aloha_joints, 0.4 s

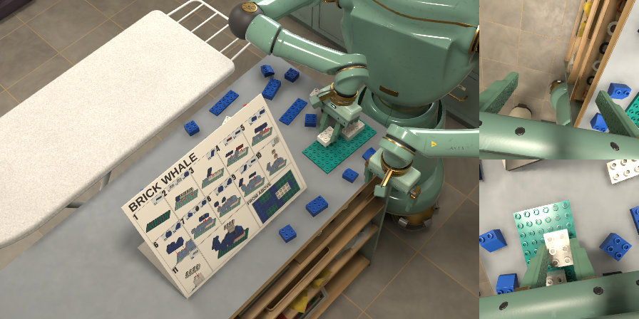R joints 118 19 -99 120 117 -107 151, 455 -50 893, 29 -9 -95, -28 -96 1, 30. L joints 112 35 -92 94 133 -113 85, 554 165 914, -1 1 -100, -20 -98 0, 110. Torso joints 199. Base. Camera 1298 337 2179, -42 -36 -83, -54 84 -8
[1.963, 0.610, -1.603, 1.647, 2.329, -1.972, 1.483, 1.00, 2.057, 0.332, -1.731, 2.090, 2.034, -1.865, 2.632, 0.28, 0.199, 0.000, 0.000, 0.000]

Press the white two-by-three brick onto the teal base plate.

[1.963, 0.611, -1.602, 1.647, 2.329, -1.971, 1.483, 1.00, 2.045, 0.251, -1.754, 2.075, 2.004, -1.842, 2.701, 0.19, 0.199, 0.000, 0.000, 0.000]
